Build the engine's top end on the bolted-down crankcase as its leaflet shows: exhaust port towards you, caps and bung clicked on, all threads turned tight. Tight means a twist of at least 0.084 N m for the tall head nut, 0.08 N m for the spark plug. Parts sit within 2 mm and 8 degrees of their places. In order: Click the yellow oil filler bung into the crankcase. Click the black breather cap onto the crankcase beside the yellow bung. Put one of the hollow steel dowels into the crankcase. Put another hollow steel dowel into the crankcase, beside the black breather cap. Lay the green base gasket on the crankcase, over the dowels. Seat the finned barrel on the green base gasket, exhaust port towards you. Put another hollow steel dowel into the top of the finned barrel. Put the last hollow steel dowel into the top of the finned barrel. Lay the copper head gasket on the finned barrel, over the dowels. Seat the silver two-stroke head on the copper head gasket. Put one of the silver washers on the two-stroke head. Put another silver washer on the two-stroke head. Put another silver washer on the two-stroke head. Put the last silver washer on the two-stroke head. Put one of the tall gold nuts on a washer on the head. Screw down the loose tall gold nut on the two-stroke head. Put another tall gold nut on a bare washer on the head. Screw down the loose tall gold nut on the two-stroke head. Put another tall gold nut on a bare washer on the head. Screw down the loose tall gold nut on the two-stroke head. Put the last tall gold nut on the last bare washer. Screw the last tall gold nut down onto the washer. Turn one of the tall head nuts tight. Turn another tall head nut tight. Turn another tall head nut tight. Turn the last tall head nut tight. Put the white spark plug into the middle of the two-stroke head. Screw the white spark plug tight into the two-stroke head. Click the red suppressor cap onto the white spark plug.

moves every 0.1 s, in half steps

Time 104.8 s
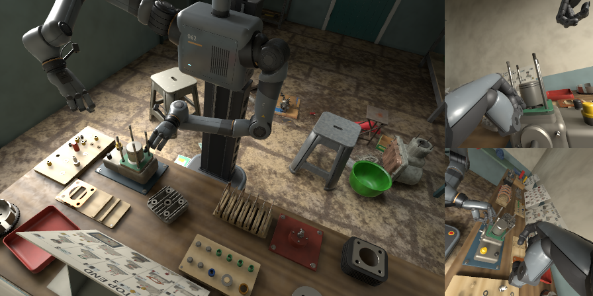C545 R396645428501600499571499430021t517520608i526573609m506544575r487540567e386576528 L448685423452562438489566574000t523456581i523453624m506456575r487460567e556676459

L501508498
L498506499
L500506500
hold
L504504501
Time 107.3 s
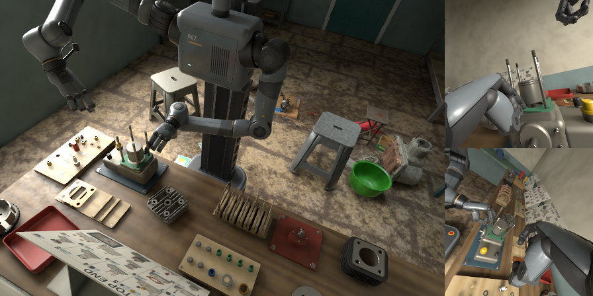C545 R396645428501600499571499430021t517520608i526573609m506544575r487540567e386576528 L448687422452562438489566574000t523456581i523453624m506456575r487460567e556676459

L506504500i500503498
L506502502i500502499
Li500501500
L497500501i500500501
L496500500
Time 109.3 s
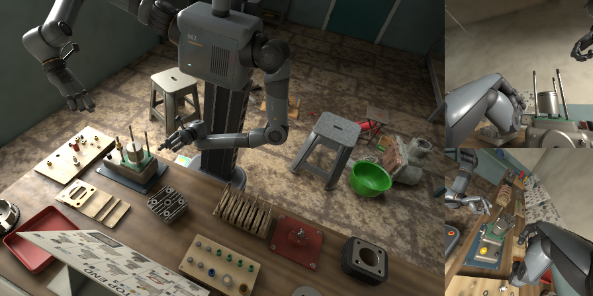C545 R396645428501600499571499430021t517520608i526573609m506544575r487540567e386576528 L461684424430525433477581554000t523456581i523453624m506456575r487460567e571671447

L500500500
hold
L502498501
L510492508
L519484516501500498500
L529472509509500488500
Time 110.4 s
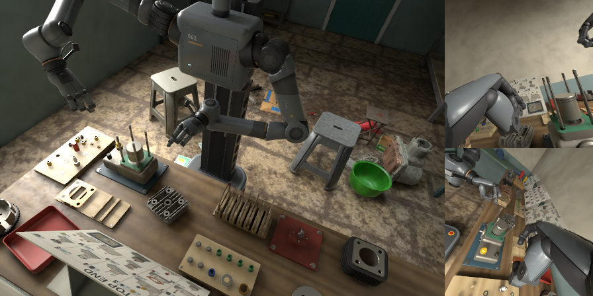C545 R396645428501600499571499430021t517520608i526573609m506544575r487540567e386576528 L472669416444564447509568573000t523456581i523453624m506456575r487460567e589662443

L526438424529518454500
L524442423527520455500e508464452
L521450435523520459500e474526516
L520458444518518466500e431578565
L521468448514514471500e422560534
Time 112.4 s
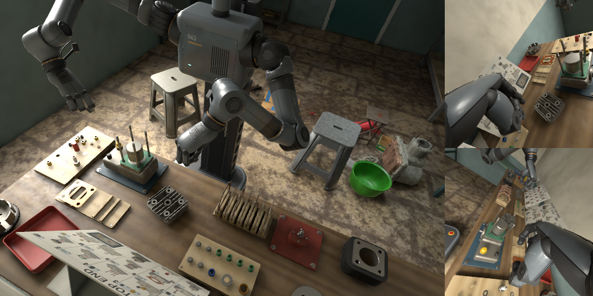C545 R396645428501600499571499430021t517520608i526573609m506544575r487540567e386576528 L491645381501600500585499552004t522461601i526430629m506452590r487460576e577651420

Lt495576505i506444480m500421519r494425536
Lt497558489i504468482m500442501r493425511
Lt499531485i502486489m500473493
Lt499516491m500489495
Lr499489494
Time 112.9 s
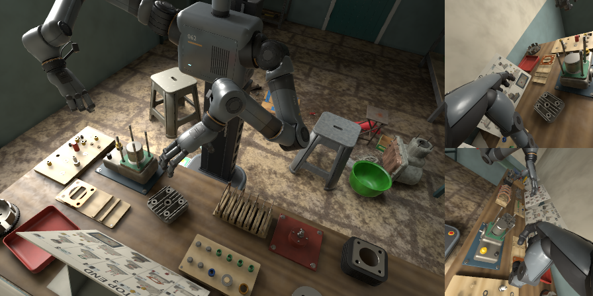C545 R396645428501600499571499430021t517520608i526573609m506544575r487540567e386576528 L491645381501600500585499552096t517529614i532371607m506373609r480376608e577651420

Lr499493496
Lt500503496
L507502499t500495505i499505505m500504504r500504504
L519504495500498500500t500494506i499506505
L541506488500494500500t500495503i499506505m500505504r501505504
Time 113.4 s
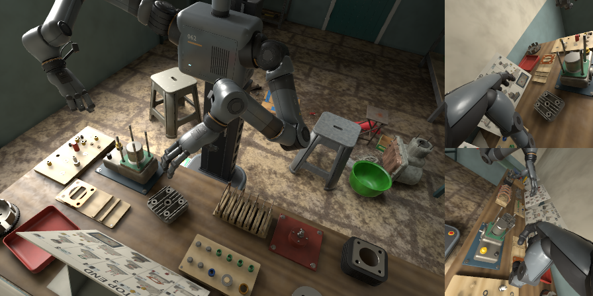C545 R396645428501600499571499430021t517520608i526573609m506544575r487540567e386576528 L492645380501600500585499552096t517534610i532372609m506371609r480372606e579652421

L571508479500492500500t500497502i499505503m500505504r500505504
L598512470500488500500t500495503m500501500
L613516465500486500500t500499501m500501501r500501501
L620516464500486500500t500498501i500501501m500501500r500501500e548510558
L620516464501484498500t499491504i500505503m500504502
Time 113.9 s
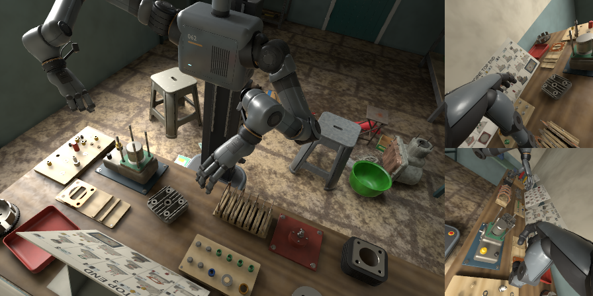C545 R396645428501600499571499430021t517520608i526573609m506544575r487540567e386576528 L519649372500600500579500562096t517529614i531379613m506376613r480377611e592654433

L619516466501484498500t499482508i500510504m500506502
L618516463501486498500t500502499i500499499m500499499
L620516464499486497500t501509496m500499501
L620516464498484499500
L623516463500484500500i500498499m500500501
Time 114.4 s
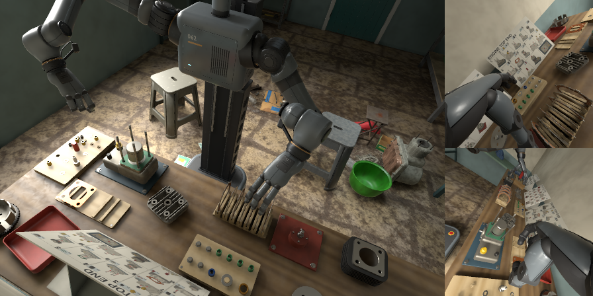C545 R396645428501600499571499430021t517520608i526573609m506544575r487540567e386576528 L552653362500600500569500572096t517527615i531379613m506377615r480378611e601654446

L620516464501484498500t500502499
L620516464501484498500
L620516464499484497500
L620516464499484497500
L620516464500486500500
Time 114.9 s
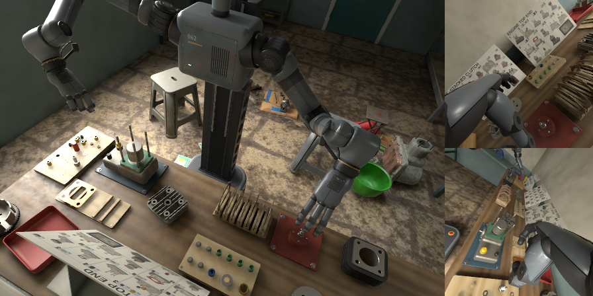C545 R396645428501600499571499430021t517520608i526573609m506544575r487540567e386576528 L585658352500600500558500582096t517529614i531379613m506378615r480378611e605651448

L620516464500486500500
L618516463499484497500
L618514463499484497500
L618514463498484499500
L608520468499486497500
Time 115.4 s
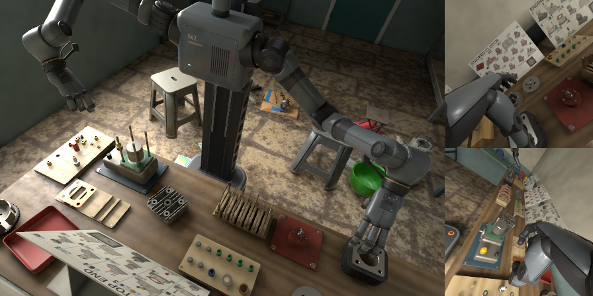C545 R396645428501600499571499430021t517520608i526573609m506544575r487540567e386576528 L615661343500600500547500588096t517529614i531379613m506378615r480378611e609643442

L581534474499490497500
L550552483499494497500
L521572491
L503574497
L498560499
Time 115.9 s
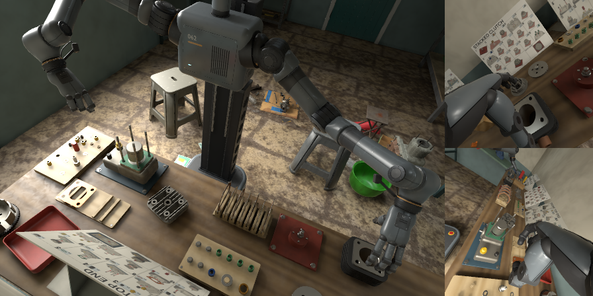C545 R396645428501600499571499430021t517520608i526573609m506544575r487540567e386576528 L631677338500600500541500591096t517529614i531379613m506378615r480378611e607642438

L498536499
L498516499
L499504502
hold
hold
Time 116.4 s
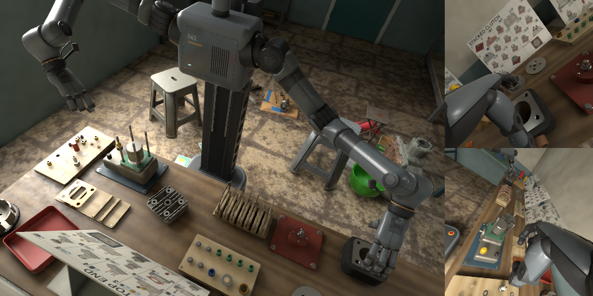C545 R396645428501600499571499430021t517520608i526573609m506544575r487540567e386576528 L631682338501600500541500591096t517529614i531379613m506378615r480378611e606644439

L500498500
hold
L501498498
L501498498
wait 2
L501510496500498500500
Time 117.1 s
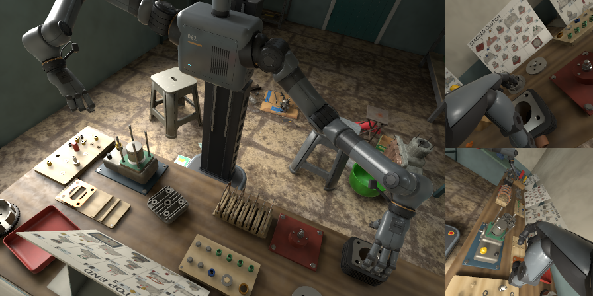C545 R396645428501600499571499430021t517520608i526573609m506544575r487540567e386576528 L631682337501600500541500591096t517529614i531379613m506378615r480378611e606644438

L503522493
L502532494
L501534496500498500500
L499536497
L500534500
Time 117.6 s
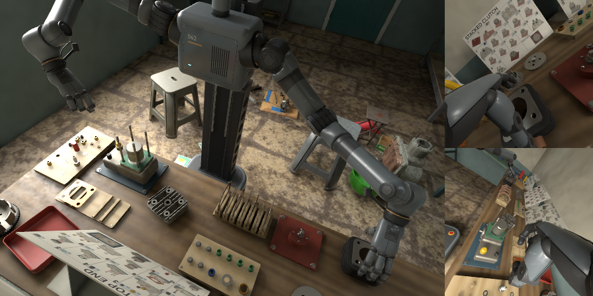C545 R396645428501600499571499430021t517520608i526573609m506544575r487540567e386576528 L631691336500600500540500592096t517529614i531379613m506378615r480378611e604645437

L500530500
L500524500500500500500
L500514500
hold
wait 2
L499502502t500494503i500503503m500505504r500503503
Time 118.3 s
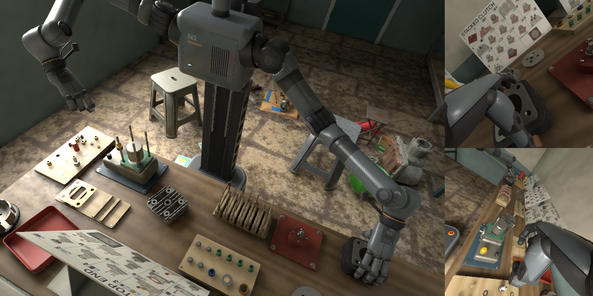C545 R396645428501600499571499430021t517520608i526573609m506544575r487540567e386576528 L631695336500600500540500592096t517529614i531379613m506378615r480378611e603646436

L501504503
Lt500495502i500504503m500505504r500504503
Li499505503m500505503r501505503
Li499505503m500506503r501505503
Li500500501m500505503r500504503
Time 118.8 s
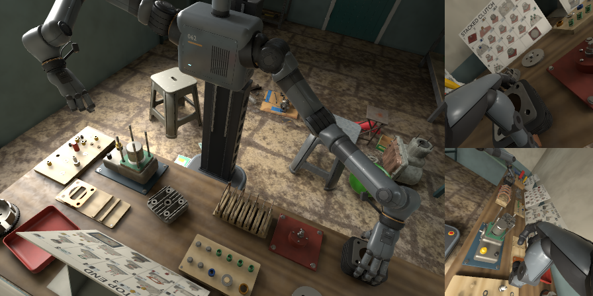C545 R396645428501600499571499430021t517520608i526573609m506544575r487540567e386576528 L631695336500600500540500592096t517523617i530384617m506386620r481385616e603646436

Lt500498500i500499499m500501500r500504503
Lt500496502m500499499r500504503
Lt500495502r500501500
Lr500500499
Li500499499
Lt500497502
Li500498499r500499500
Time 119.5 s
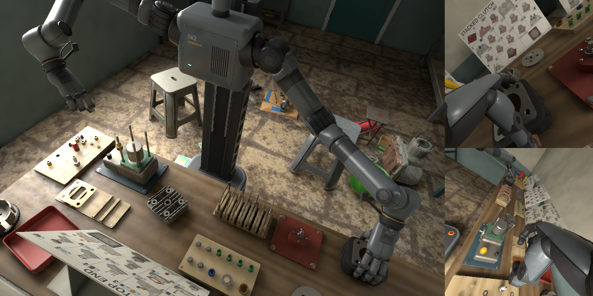C545 R396645428501600499571499430021t517520608i526573609m506544575r487540567e386576528 L631696336500600500540500592096t517518619i530383616m506385620r481385616e603646436

Lt500497502i500498499
Lt499496502
hold
Lt500497501r500501500
Lt500486504i500506503m500504501r500503501
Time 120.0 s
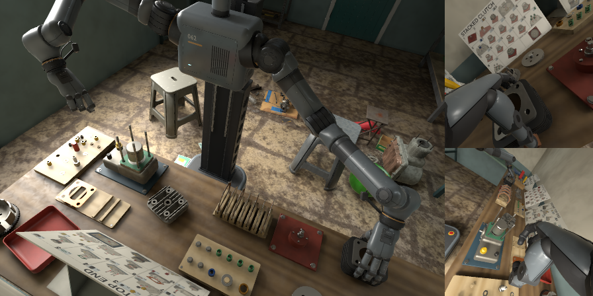C545 R396645428501600499571499430021t517520608i526573609m506544575r487540567e386576528 L631695337500600500540499592096t517514621i531381615m506384620r481384616e603646436

L498500499t501471505i499514506m500509502r500505502
Lt501459504i499519507m500514503r500507502
Lt501461503i499517506r500507503
L497500497i499517505r500508503
Li499517505m500514502r500508503
Li499517505
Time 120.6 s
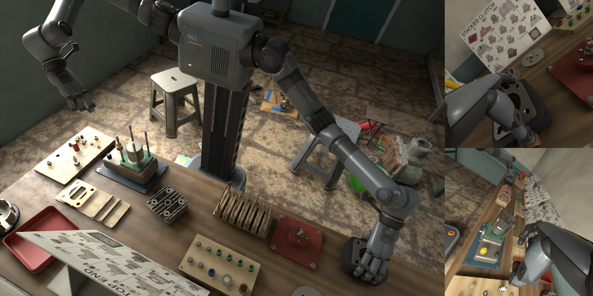C545 R396645428501600499571499430021t517520608i526573609m506544575r487540567e386576528 L631696337500600500539500592096t517508622i530385617m506386620r481385616e603646436

Li499516505r500508503
R499500502
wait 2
Li500515505m500514503r500508503
R499502497
hold
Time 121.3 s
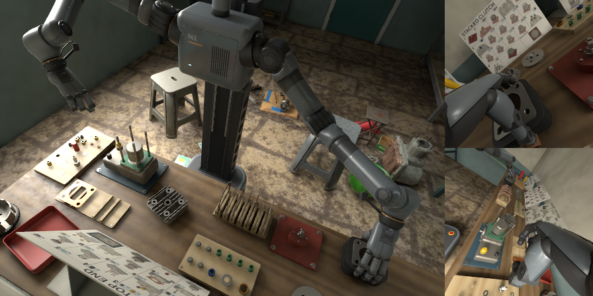C545 R396645428500600499571499430021t517520608i526573609m506544575r487540567e386576528 L631696337500600500539500592096t517509622i530385617m506386620r481385617e603646436

hold
Lt501464503i500515505r500508503
L499498497i500515505r500508503
L499494497i500515505r500508503
L499488497i500515505r500508503
L500478500i500515505r500508503
L500468500i500515505r500508503
R499498504 L500464500t501465503i500515505r500509503
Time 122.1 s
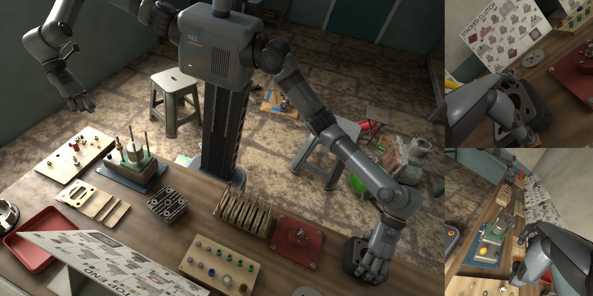C545 R396645427500600499571499430021t517520608i526573609m506544575r487540567e386576528 L631693336500600501540499592096t518509622i530385617m506386620r481385617e604646437

L498464499i500515505r500509503
L497466501i500515505r500509503
Lt500465503i500515505r500509503
Li500515505r500509503
Li500515505r500509503
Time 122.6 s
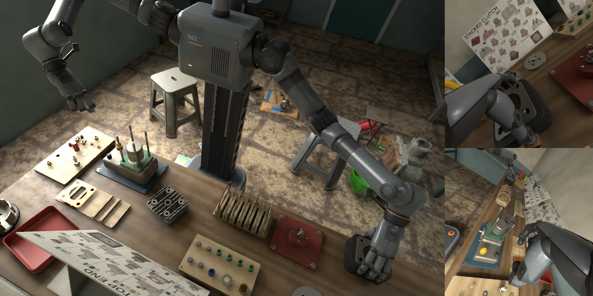C545 R396644427500600499571499430021t517520608i526573609m506544575r487540567e386576528 L631690336500600501540499592096t518509622i530385617m506386620r481386617e604645437

Li500515505r500508503
Li500515505r500509503
L499486504i500515505r500509503
L498486506t499465503i500515505r500509503
Li500515505r500509503
L497488503i500515505r500509503
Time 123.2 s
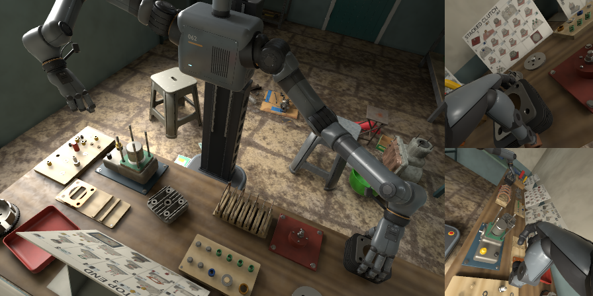C545 R396645427500600499571499430021t517520608i526573609m506544575r487540567e386576528 L631690337500600501539499592096t518509622i530385617m506386620r481386617e605645437

L496486500i500515505r500509503
Li501515505r500509503
L497484501i501515505r500509503
L499478502i501515505r500509503
L499466502i501515505r500509503
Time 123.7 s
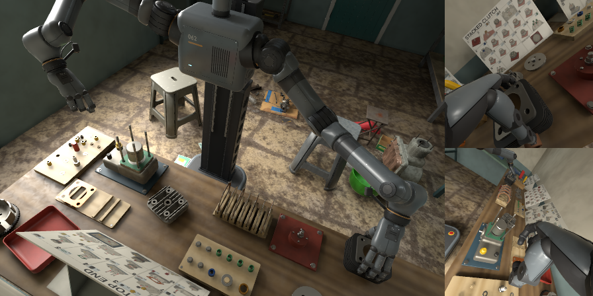C545 R396645427500600499571499430021t517520608i526573609m506544575r487540567e386576528 L631689336500600501540499592096t518509622i530385617m506386620r481386617e605645437

L499452504i501515505r500509503
L497440503i501515505r500509503
L497434503i501515505r500509503
L499432502i501514505r500509503
L501434503498500499500i501514505r500509503
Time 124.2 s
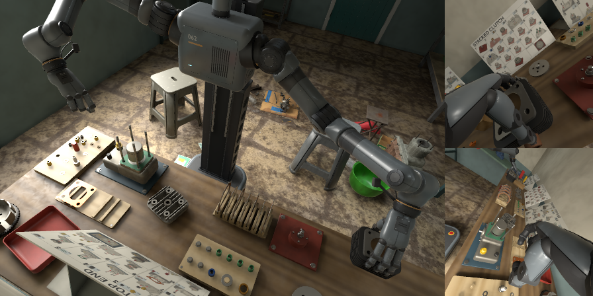C545 R396645428500600499571499430021t517520608i526573609m506544575r487540567e386576528 L631676336500600501539499592096t518509622i530385617m506386620r481386617e607642437

L500434504i501515505r500509503
L499434504i501515505r500509503
R497500503 L497434503i501515505r500509503
L497434503t499465503i501515505r500509503
L494438504i501515505r500509503
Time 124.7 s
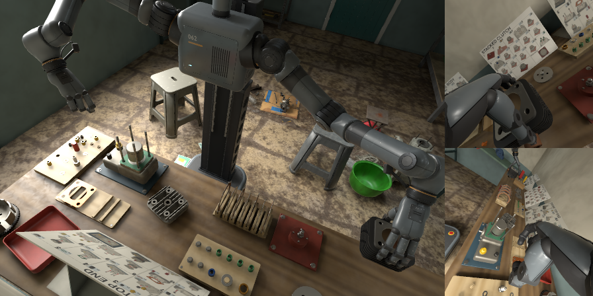C545 R396645427500600499571499430021t517520608i526573609m506544575r487540567e386576528 L631661336500600500540500592096t518509622i530385617m506386620r481386617e609637436

L489444506i501515505m500515503r500509503
L473454513i501515505r500509503
L452468522i501515505r500509503
L432478531i501514505r500509503
R496500505 L414480537i501514505r500509503
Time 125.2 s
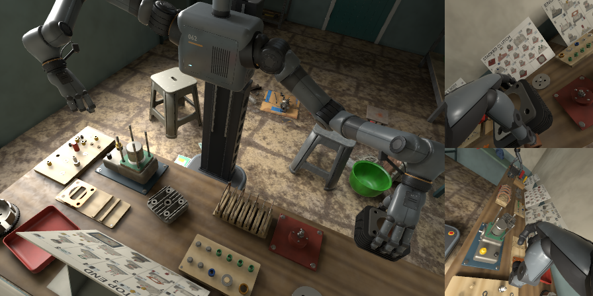C545 R396645427500600499571499430021t517520608i526573609m506544575r487540567e386576528 L624653339500600500539500592096t517509622i530385617m506386621r481386617e610640440

L401478542i501514505r499509503
L398480545i501514505r499510503
L396480545498502499500i501514505r499510503
L398482545i501514505r499509503
L399482544i501514505r499509503e483528517
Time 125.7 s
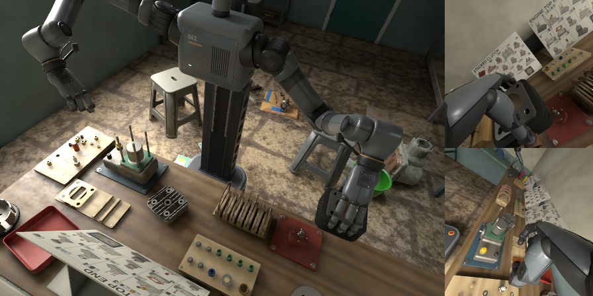C545 R396645427500600499571499430021t517520608i526573609m506544575r487540567e386576528 L595650352501600499540500592096t517509622i530385617m506386621r481386617e607649449

L398482545i501514505r499509503
L397480543i501514504m500515502r499510503
L394480544i501514504r499510503
L395480542i501514505r499510503
L398482541i501514505r499509503
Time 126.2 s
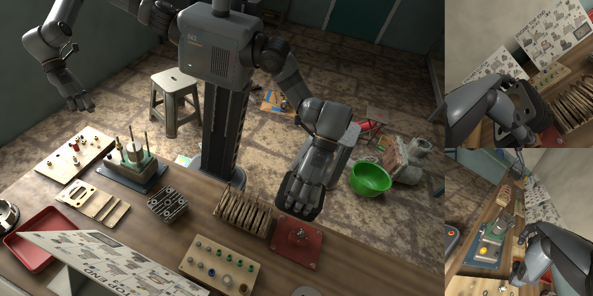C545 R396645427500600499571499430021t517520608i526573609m506544575r487540567e386576528 L570648362501600499540500592096t517509622i530385617m506386621r481386617e603654451

L396482538499500497500i502514505r499509503
L395482536i502514505r499509503
L395482531i502514505r499510503
L396482529i502514505r499510503
L393482531t500466503i502514505r499510503
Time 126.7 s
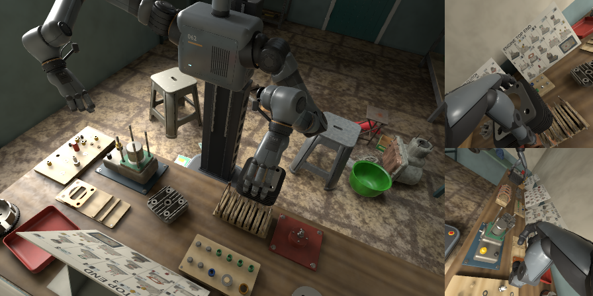C545 R396645428500600499571499430021t517520608i526573609m506544575r487540567e386576528 L538645372502600499539500592096t517509622i530385617m506386621r481386617e600653442

L393480531i502514505r499509503
L393480535i502514505r499509503e445504437
L394482540i502514505r499509503e427514441
R501500503 L393482546i502514504r499509503e427506441
L398480552i502514505r499510503e431496440
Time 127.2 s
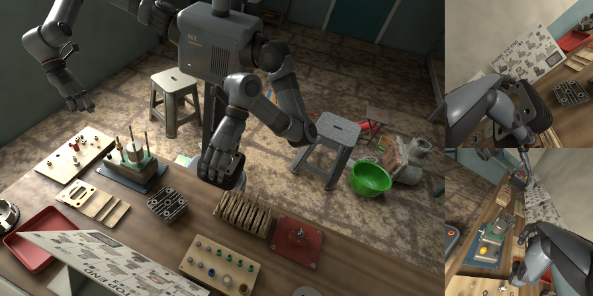C545 R396645427500600499571499430021t517520608i526573609m506544575r487540567e386576528 L509643382502600499539500592096t517509622i530385617m506386621r481386617e585652425

L402480556500502500500i502514505r499510503
L405482559i502514505r499509503e428478443
L405482559i502514505r499509503e442450434
L405482559498502499500i502514504r499509503e448426425
L408480554i502514504r499509503e437418430
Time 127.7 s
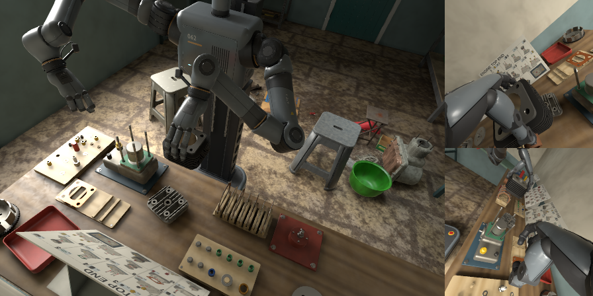C545 R396645427500600499571499430021t517520608i526573609m506544575r487540567e386576528 L485640395502600499540500592096t517509622i530385617m506386621r481386617e567642408

L406482551i502514504r499509503e423424444
L403480550i502513505r499509503e409432459
L401480549i502513505r499509503e403438472
L400480546i502513505r499509503e404432481
L403480543t499466503i502514505r499510503e411416486
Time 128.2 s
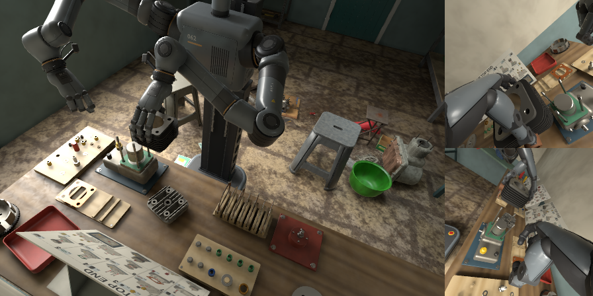C545 R396645427501600499571499430021t517520608i526573609m506544575r487540567e386576528 L456638410503600498540500592096t517509622i530385617m506386621r481386617e542623399

L411480540i502514505r499510503e421414494
L424482534i502514504r499510503e433416501
L442486526i502514504r499509503e450432506
L460490519500500500500i502514504r499509503e467448506
L476496512i502513505r498509503e479456504
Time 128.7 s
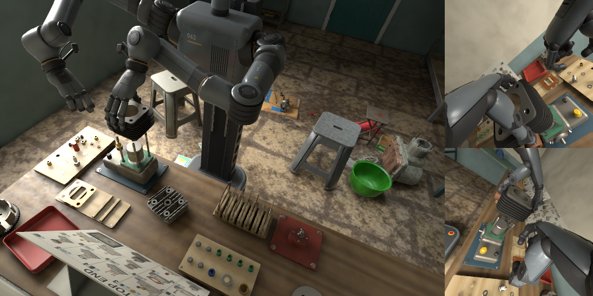C545 R395645428501600499571499430021t517520608i526573609m506544575r487540567e386575528 L438637418503600498540500592096t517509622i530386617m506386621r481386617e526604399

L492502503i502513505r498510503e496470500
L500500500i502513505r498510503e501482498
L502496501i502514505r498510503e501490498
Li502514505r498510503
Li503514504r498509503
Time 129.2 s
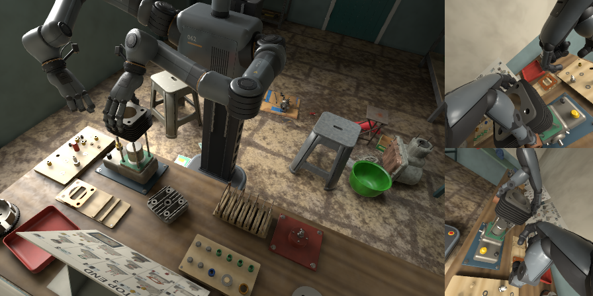C545 R396645427501600499571499430021t517520608i526573609m506544575r487540567e386577528 L436639418503600499540500592096t517509622i530385617m506386621r481386617e525600399

Li503513504r498509503
R500498504 L501490503i503513504r498510503
L501490503498500499500i503513505r498510503
L506492502i503513505r498510503
Li503513505r498510503
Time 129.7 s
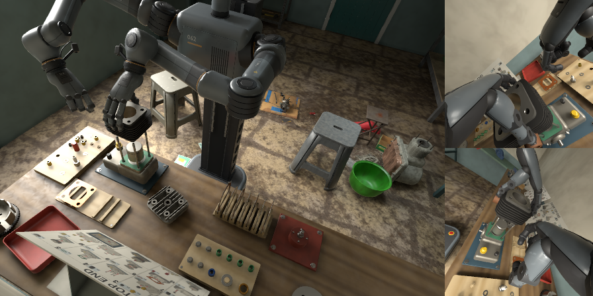C545 R395645428501600499571499430021t517520608i526573609m506544575r487540567e386576528 L436639419502600498540501592096t517509622i530385617m506386621r481386617e525600399

Li503514505r498510503
Li503514504r498510503
Li503513504r498510503
L501492503i503513504r498509503
R502498501 L502496501i503513505r498509503
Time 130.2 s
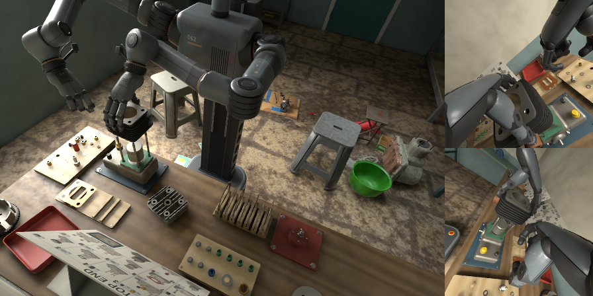C545 R395645428501600499571499430021t517520608i526573609m506544575r487540567e386576528 L436639418503600498540500592096t517509622i530385617m506386621r481386617e526600399

Re500492496 L503500499499498497500i503513505r498510503e500488500
L501504496499496497500i503513505r498510503e498480499
L500502496498496499500i503513504r498510503e497478501
L501498498i503513504r498510503e500484500
Li503513504r498510503e501494498
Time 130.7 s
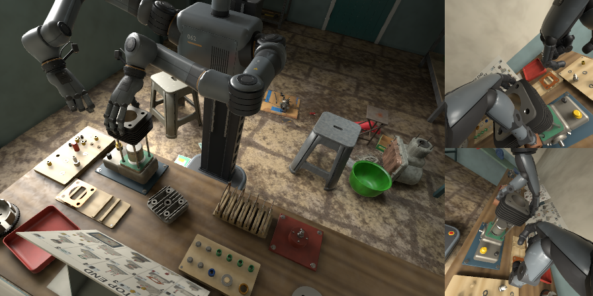C545 R395645428501600499571499430021t517520608i526573609m506544575r487540567e386576528 L436642417503600498538500592096t517509622i530385617m506386621r481386617e526597399

Li503513505r498510503
Li503513505r498510503
R504500501 L501494503i503513505r498510503
Li503513504r498510503
L501492503i503513504r498510503
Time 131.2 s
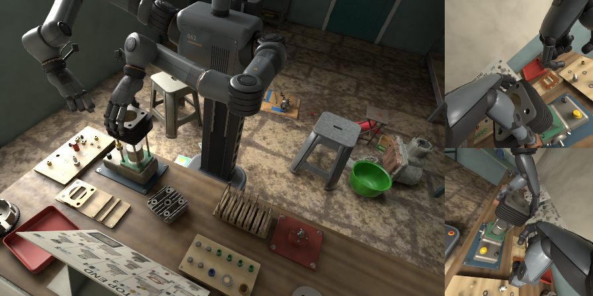C545 R396645428501600499571499430021t517520608i526573609m506544575r487540567e386575528 L436642417503600498538500592096t517509622i530385617m506386621r481386617e525598399

L501494503i503513504r498510503
L501500503i503513505r498510503
L501502503501500498500t498466503i503513505r498510503
L502502501i503513505r498510503e501496498
L504504501i503513505r498510503e500498500
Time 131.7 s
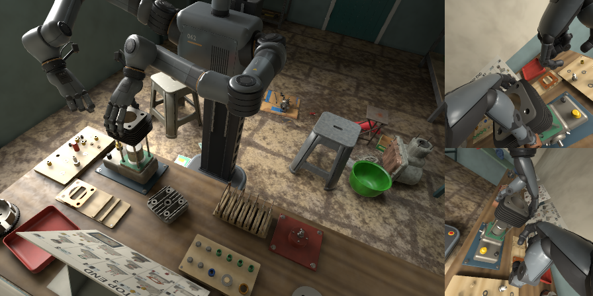C545 R396645428501600499571499430021t517520608i526573609m506544575r487540567e386575528 L436643417504600498538500592096t517509622i530385617m506386621r481386617e525598399

L504504501t499466503i503513504m500516503r498510503e501500498
Li503513504r498510503e497498501
Li504513504r498510503
Li504513505r498510503
Li504513505r498510503
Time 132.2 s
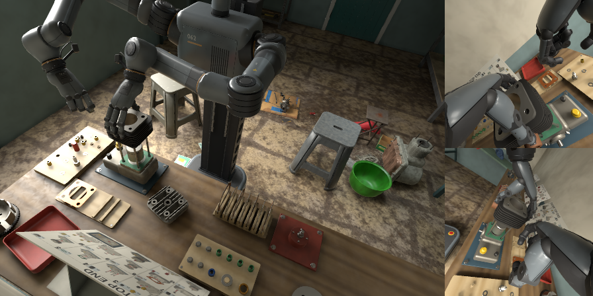C545 R396645428501600499571499430021t517520608i526573609m506544575r487540567e386575528 L436645417504600499538500592096t517509622i530385617m506386621r481386617e525599399

L501494503i504513505r498510503
L503498503i504513504r497510503
L503506503i504513504r497510503
L503520503i504513504r497510503
L503530503i504513505r497510503
